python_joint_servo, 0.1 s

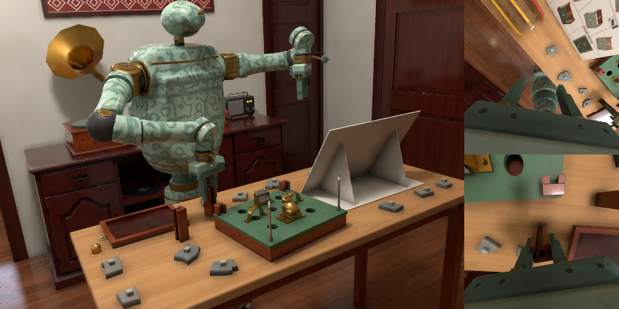R joints 74 47 -92 117 95 -96 99, 392 -187 76, 1 0 -100, 3 -100 0, 29. L joints 94 69 -68 120 151 -137 -54, 390 322 323, 0 0 -100, 37 -93 0, 62. Torso joints 338. Base. Camera 1296 -931 555, -70 66 -29, 70 71 -6
right.servo_j([1.285, 0.813, -1.612, 2.035, 1.666, -1.675, 1.735])
right.gripper.move(0.029)
left.servo_j([1.642, 1.199, -1.189, 2.100, 2.632, -2.385, -0.936])
left.gripper.move(0.062)
torso.move(0.338)
base.move(0.000, 0.000, 0.000)

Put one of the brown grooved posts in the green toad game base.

right.servo_j([1.379, 0.833, -1.601, 2.093, 1.789, -1.743, 1.784])
right.gripper.move(0.000)
